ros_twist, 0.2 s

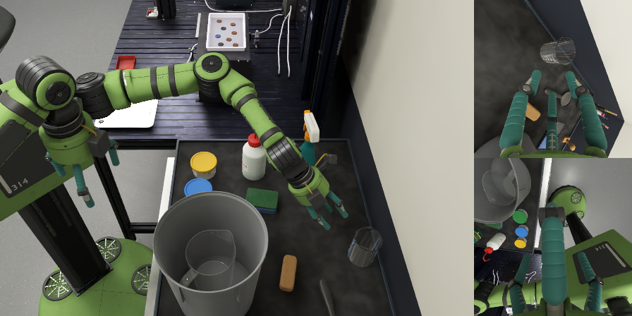R 346 48 412, 0 0 -100, 0 -100 0, 102. L 650 473 160, 55 28 -79, 67 41 62, 47. Camera 867 -84 1000, -47 47 -75, 71 71 0

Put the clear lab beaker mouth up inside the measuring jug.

right_twist: {linear: {x: 0.000, y: 0.000, z: 0.000}, angular: {x: 0.00, y: 0.00, z: 0.00}}
right_gripper: {position: 0.102}
left_twist: {linear: {x: 0.072, y: 0.048, z: -0.107}, angular: {x: 0.06, y: -0.02, z: -0.10}}
left_gripper: {position: 0.047}
